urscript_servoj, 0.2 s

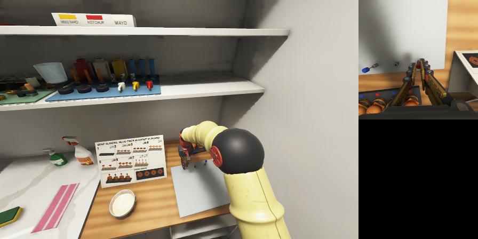R joints -13 9 32 90 0 49 4, 573 128 69, -1 0 -100, -16 99 0, 11. Torso joints 198. Base. Camera 66 190 807, 82 -3 -57, -4 -100 0
servoj([-0.2293, 0.1625, 0.5625, 1.5625, 0.0045, 0.8575, 0.0687])
rq_move(233)
set_torso([0.198])
set_base([0.000, 0.000, 0.0000])

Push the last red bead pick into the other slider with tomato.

rq_move(241)
